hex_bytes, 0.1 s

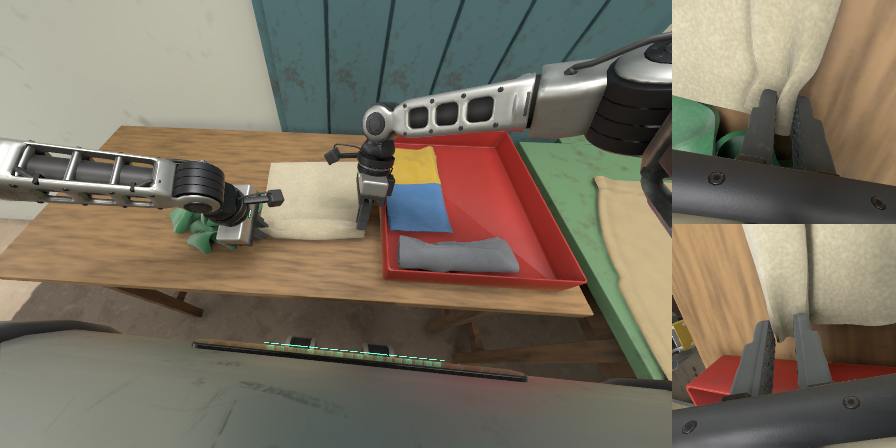R 57 424 274, -12 92 -38, 3 39 92, 17. L -172 449 264, 12 97 22, -5 23 -97, 14. Base. Head 5 58. Camera 1268, 0 85 53, 100 0 0

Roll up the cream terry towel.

8027FC81B7B28087F5D96800800800800800800E5F800800800800800
